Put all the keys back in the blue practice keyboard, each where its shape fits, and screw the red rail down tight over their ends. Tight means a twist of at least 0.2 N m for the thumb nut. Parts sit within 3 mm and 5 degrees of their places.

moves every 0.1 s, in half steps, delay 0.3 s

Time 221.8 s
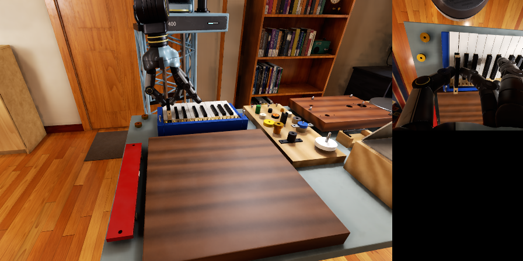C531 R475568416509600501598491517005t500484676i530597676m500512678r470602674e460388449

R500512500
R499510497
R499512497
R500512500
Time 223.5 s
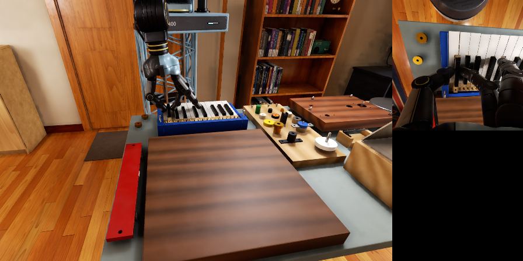C531 R475573416510600503598490517009t500482676i530597676m500514678r470601675e459393444

Rt500498500i500516489r500521485
R500498500i500515489r500517488
R500490500i500511492r500508494
R500478500i500507494r500506494
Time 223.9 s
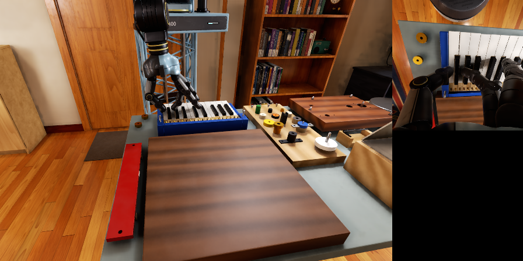C531 R475573416510600503598490517017t500478676i530607670m500518678r470605672e459393444

R500462500
R500452500i500501499r500504496
R502458501i500503497e509468531
R500472500i500503497
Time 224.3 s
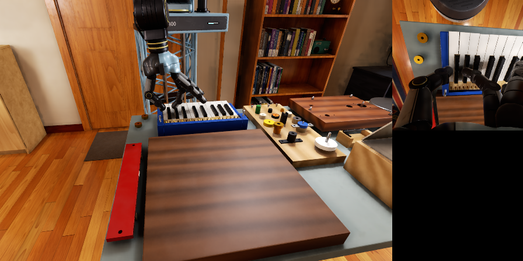C531 R475571416510600503598490517019t500478676i530624658m500520678r470620661e459391446

R500486500i500505496
hold
Ri500505496
Ri500504497
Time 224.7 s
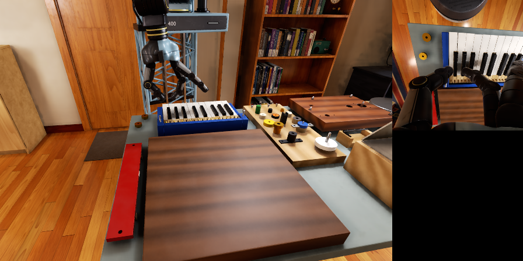C531 R476562416510600502598490517019t500478676i530620661m500520678r470624657e460385452

Ri500501498
hold
hold
Rt500490503i500499500m500510503r500496504
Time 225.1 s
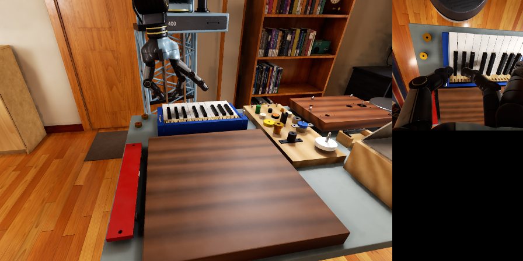C531 R475562416510600503598490517019t500478676i530625657m500520678r470624657e460384453

Rt500468507i500489507m500533506r500485511
Rt500443503i500479513m500544505r500475517
Rt500441497i500481511m500555498r500473516
Rt500460494i500490505m500539495r500480511
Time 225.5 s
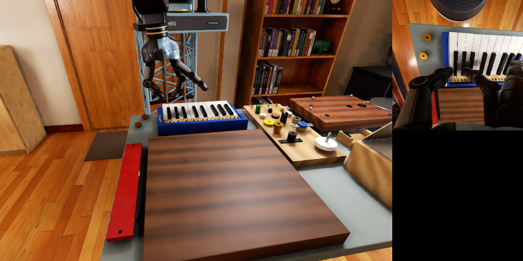C531 R475562416510600503598490517023t500476677i530619662m500522679r470624658e460384453

Ri500499499m500525493
Rt500488495i500503497m500510496r500495502
Ri500503498
R499500497t500498498i500500497m500499499r500498500
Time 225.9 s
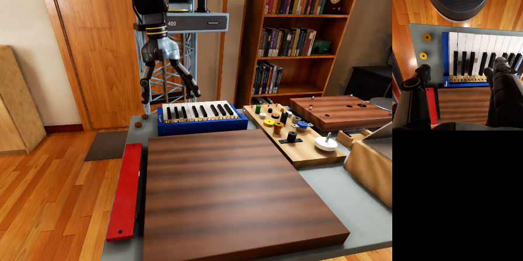C531 R475562416510600503598490517140t500417680i530591680m500581682r470595676e460384453

R496500483t500504500i500497497m500495500r500495500
R494500464t500508500i500494497m500492500r500492500
R488502436501500498500t500510500i500493498m500491500r500490500
R483504410t500511500i500492499m500490500r500490500
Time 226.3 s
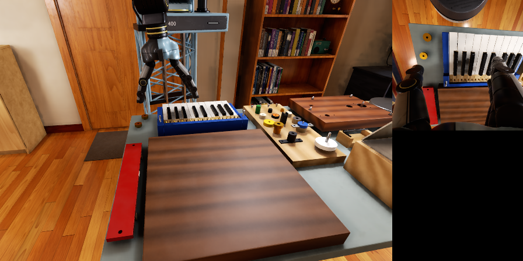C531 R475562416510600503598490517152t500409676i530587681m500588678r470589678e460385453

R478504395499500497500t500509500i500491500m500490500r500490500
R479504393500500496500t500507500i500490500m500489500r500490500
R477502392t500506500i500490500m500489500r500490500
R477502392498500496500t500506500i500489500m500489500r500489500
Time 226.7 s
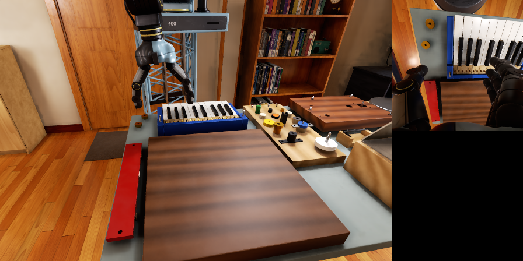C531 R473562403510599503598489517135t500419676i530578679m500578678r470578679e458388449

R479502393t500507500i500489500m500489500r500489500e487546464
R478504395498500496500t500508499i500489500m500489500r500489500e491550461
R480504391t500508499i500489500m500489500r500489500e489556460
R477504392499500497500t500509499i500489500m500489500r500489500
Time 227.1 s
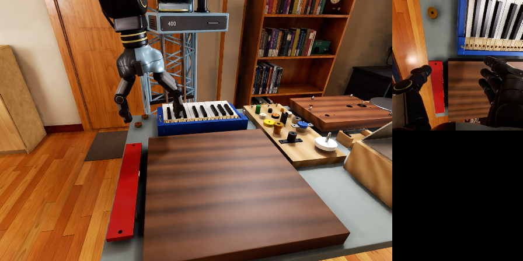C531 R468563378513599504598486517111t500428677i530564678m500563678r470563678e452400439

R479504393t500509500i500489500m500489500r500489500
R480504394497502498500t500510500i500489500m500488500r500489500
R481508397497502498500t500511500i500488500m500489500r500489500
R479516408498500496500t500510500i500495500m500495500r500495500
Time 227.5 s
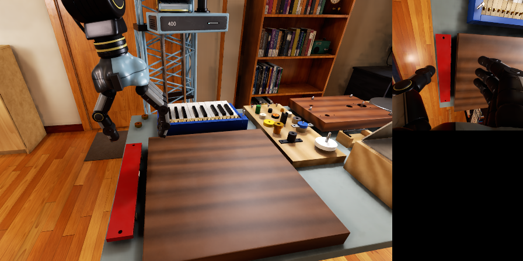C531 R463563355515599504597484517088t500437676i530551678m500549678r470550678e449413431

R486536435t500510500i500495500m500496500r500495500
R493552465t500511500m500498500
R498552487t500502500i500499500m500499500r500499500
R499540497t500503499i500497499m500497499r500497499
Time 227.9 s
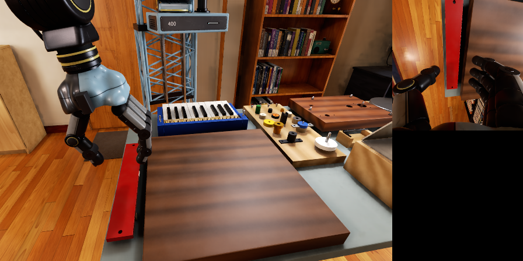C531 R459566334518598504597482517066t500449676i530540678m500539678r470540679e448429422

R499522502t500501500i500499500m500499500r500499500
Rt500505500
Rt500505500m500501500
Rt500501500
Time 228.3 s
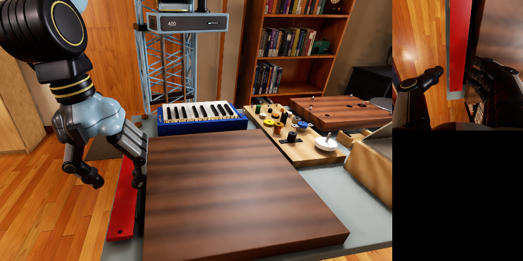C531 R458575331518598503597482517058t500455676i530537678m500536678r470537678e447436420

Rt500504499i500497499m500498499r500498499
R502500501t500502500i500500499m500501500r500500499
Rt500502500m500501500
Ri500501500r500501500
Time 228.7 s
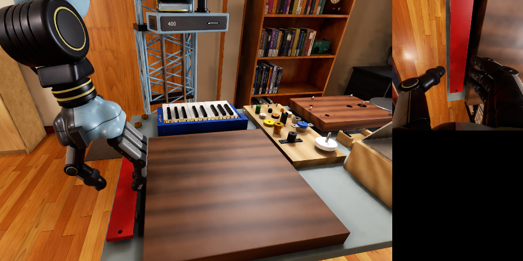C531 R458576331518598503597482517055t500458676i530537678m500537678r470537678e447436420

R499502502
R497514512
R496528526
R495536532
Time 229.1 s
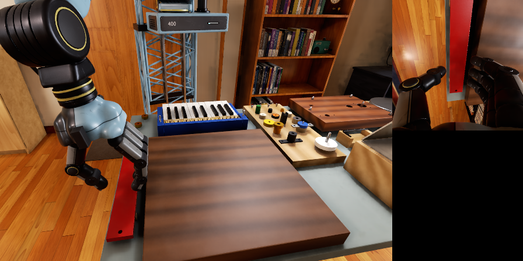C531 R459576331517598503597482517053t500461676i530537678m500537678r470536678e447436420

R496532530
R497524520
R498512508
R496506500
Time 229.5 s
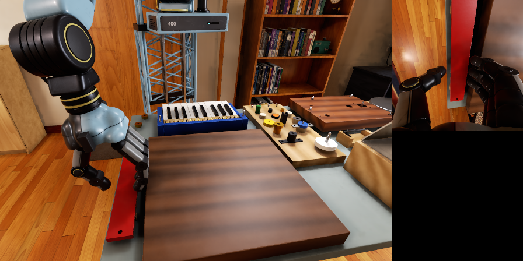C531 R458582336518598503597482517053t500461676i530537678m500537678r470536678e446436420

R494502499
R488500497501500503500
R480500497500500504500
R480500497499500506500m500499501
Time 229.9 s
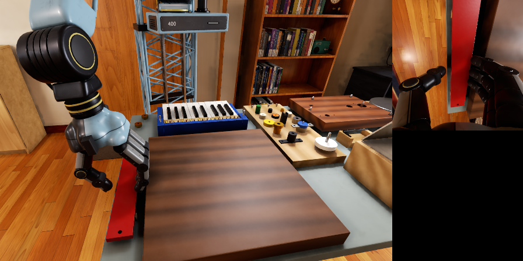C531 R457584338518598503597482517053t500461676i530537678m500537678r470537678e445437420

R483500497i500499501r500500501
hold
R498502499501500503500
R508500498499500506500
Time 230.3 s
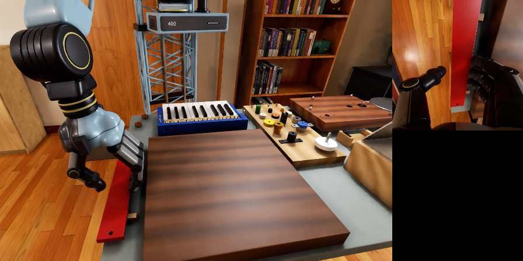C531 R453584337515599502597485517053t500461676i530537678m500537678r470537678e445437420

R517500492498500511500
R520506479498500515500
R516512470498500515500i500500499r500500499
R509510477498500511500
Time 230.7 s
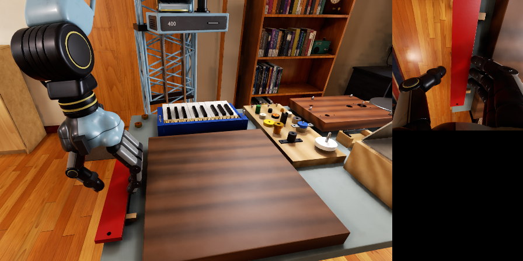C531 R454584337512599502598487517053t500461676i530537679m500537679r470537679e446436420

Rm500500499
Ri500501500
hold
Rt500501500i500499500m500498500r500499500
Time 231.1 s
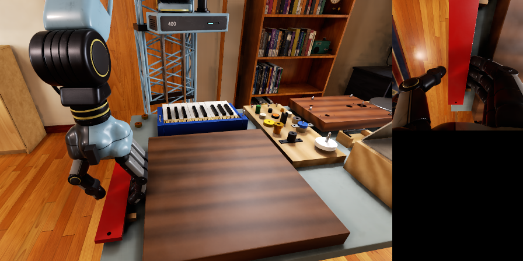C531 R456585332504600501598496517052t500461676i530536678m500536678r470536678e455439417

Rt500504500i500496500m500496500r500496500
Ri500496500
Rt500505500i500496500m500496500r500496500
Rt500504500i500496500m500496500r500496500
Rt500499500i500500501m500496500r500496500
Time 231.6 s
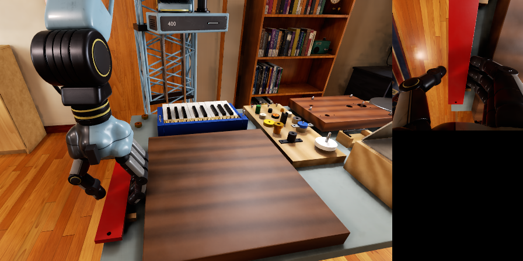C531 R456585332504600501598496517049t500462676i530535678m500534678r470534678e456439417

Rt500507499i500497500m500497500r500498500
Rt500515496i500493498m500494498r500495499
R500498500t500523493i500490497m500491497r500492498
R500486500t500520493r500491497
R500468500t500520494i500489497m500489497r500489497
R500442500
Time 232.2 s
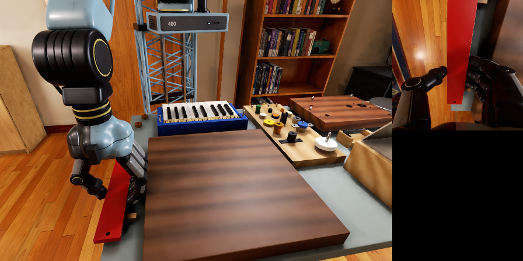C531 R456585332504600501598496517042t500466676i530531678m500531678r470530678e456439417

R501424503e511446521
R504418505e512442522
R509426512502504501500
R517452527502518501500
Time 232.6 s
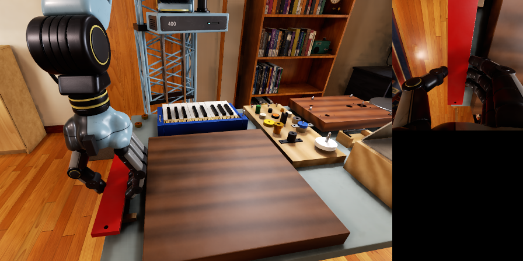C531 R456577332504600500598496517040t500467675i530531678m500531678r470530678e457431420

R524478541500530500500
R531494549500536500500
R533496553502538501500
R534498556503538499500
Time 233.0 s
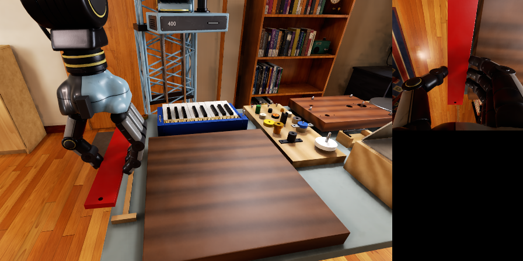C531 R459564336504600500600496508040t500467675i530531678m500531678r470530678e460419425

R535498557503538499500
R534498556502538501500
R537498555502538501500
R537498555500538500500
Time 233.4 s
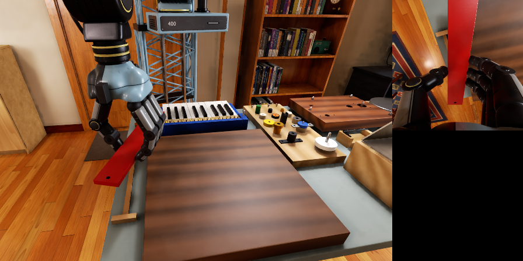C531 R465564346504600499599496484040t500467675i530531678m500531678r470530678e466413428

R534500556500536500500
R534500556503536499500
R534498556503536499500
R534498556502538501500
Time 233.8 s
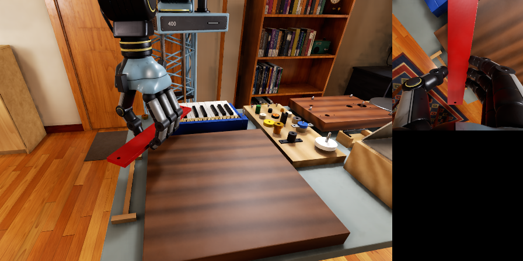C531 R473563359503600498588496453040t500467675i530531678m500531678r470530678e476404434

R535498557502538501500
R537498555502536501500
R534500556500536500500
R534500556500538500500
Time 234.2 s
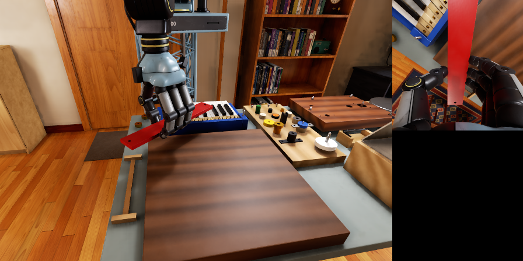C531 R479564370503600498575496433040t500467675i530531678m500531678r470530678e482400437

R534498556502538501500
R537498555503536499500
R537498555502536501500
R533500553500538500500
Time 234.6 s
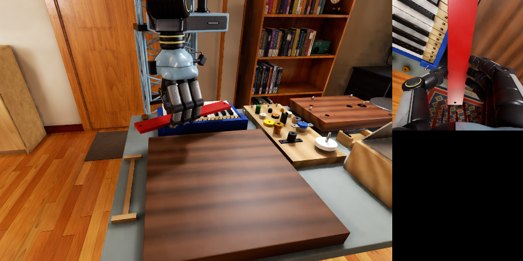C531 R487564382502600497553496415040t500467675i530531678m500531678r470530678e491395442

R531504549500534500500
R520512533500522500500
R511518516502510501500
R504516505
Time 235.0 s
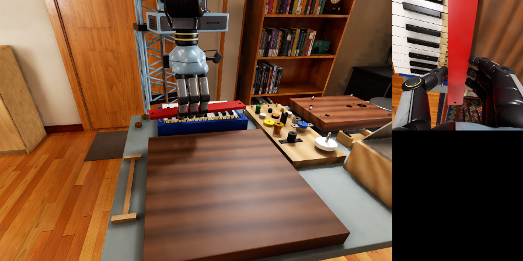C531 R495564395501600496524496403040t500467675i530531678m500531678r470530678e502391449

R502508501501500498500
R499502502
hold
hold
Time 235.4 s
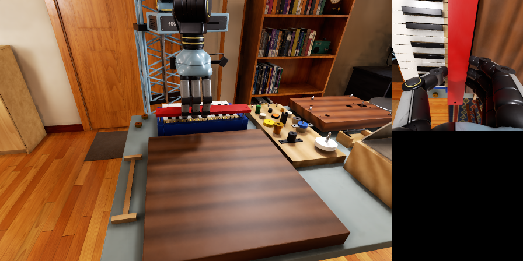C531 R498567398500600497517497402040t500467675i530531678m500531678r470530678e504393448

hold
hold
R500500504498500499500
R499502509
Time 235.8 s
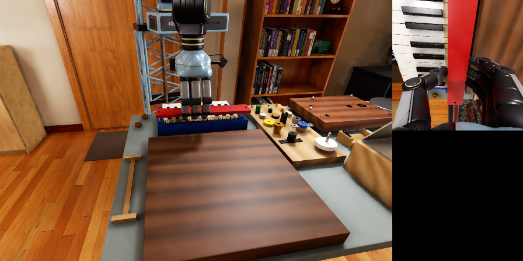C531 R498567398501600497517497402040t500467675i530531678m500531678r470530678e503393448

R500504512498498499500
R500504512498498499500
R499502509498498499500
R499502506
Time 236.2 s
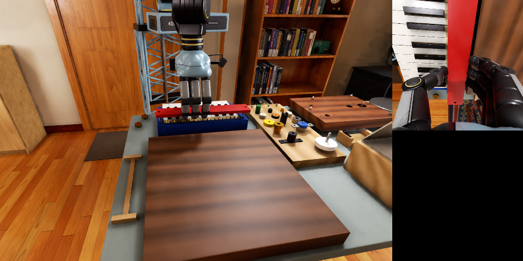C531 R497568400501600496518496402040t500467675i530531678m500531678r470530678e502392447

R501504503
R502506501
R500510500
R500514500
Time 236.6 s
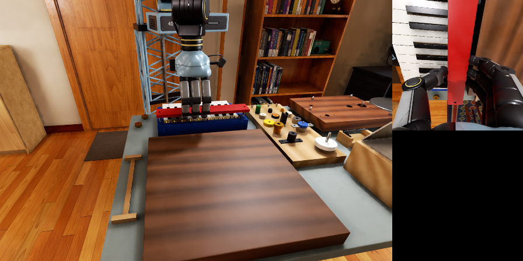C531 R497568401502600495519495402040t500467675i530531678m500531678r470530678e500392447

R500520500
R500522500
R500518500
R500510500
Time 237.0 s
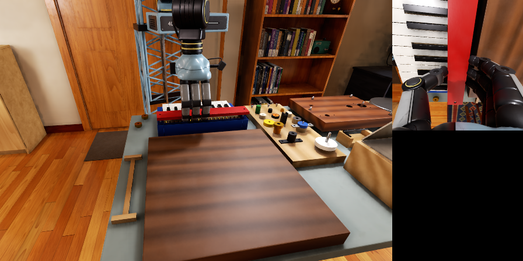C531 R497571401502600495519495402040t500467675i530531678m500531678r470530678e500394446

R500504500
hold
hold
Rt500509498i500495499m500494499r500494499
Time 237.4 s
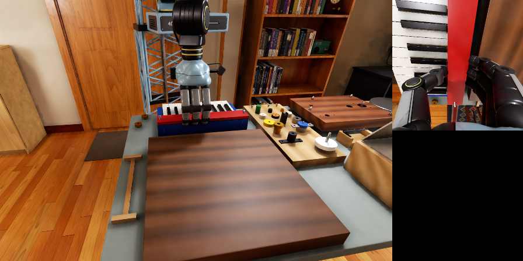C531 R497574401502600495519495402040t500467675i530531678m500531678r470530678e499396443

Rt500501500i500499500m500499500r500499500
Rt500499500i500501500m500501500r500501500
hold
Rt500499500i500501500m500501500r500501500
Rt500499500i500501500m500501500r500501500
Rt500495500i500504500m500504500r500505500
Rt500494500r500504500
Rt500494500
Rt500495500
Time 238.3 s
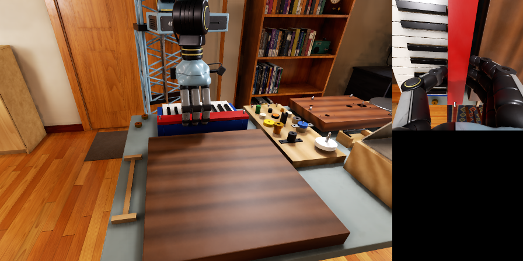C531 R498574401502600495519495402045t500465675i530534678m500533678r470533678e499396443

hold
hold
R499496502
R499488502
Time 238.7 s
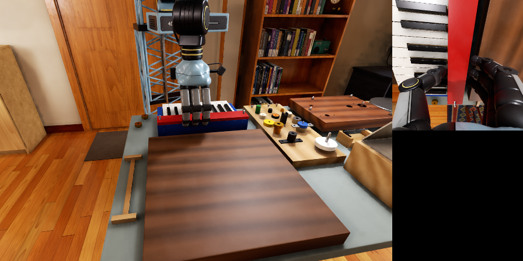C531 R498574401502600495519495402053t500460675i530537678m500536678r470536678e499396443

R500474500t500501501m500501500r500501500e511482521
R500460500
R503458499i500501500
R500468500r500501500
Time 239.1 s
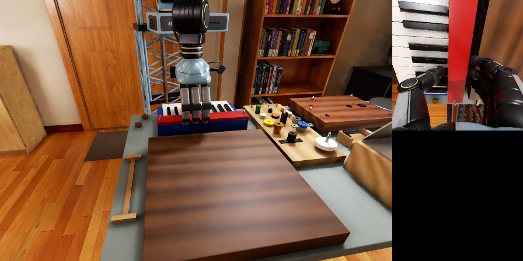C531 R497572401502600495519495402054t500459675i530537678m500537678r470536678e500394445

R499482497
R501492498
hold
R500500500
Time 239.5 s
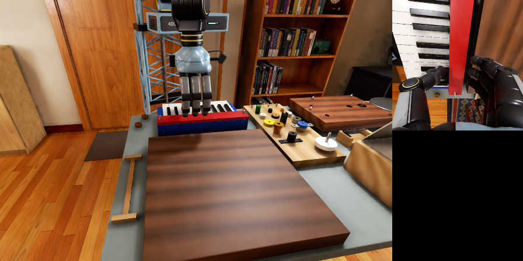C531 R497565401502600495519495402054t500460676i530538678m500537678r470537678e501390450

hold
Rt500497501i500505501m500503501r500505501
Rt500485505i500520502m500516504r500521502
Rt500465505i500554498m500529504r500553498
Rt500455500i500570485m500543500r500568487
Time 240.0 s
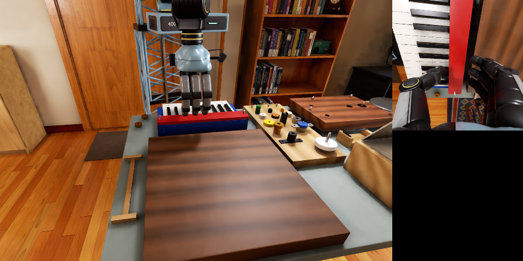C531 R497564401502600495519495402054t500460676i530538678m500537678r470538678e502390450

Rt500463496i500561477m500538496r500561478
Rt500479495i500527486r500532484
Rt500488496i500514490r500517488
Rt500493497i500508494
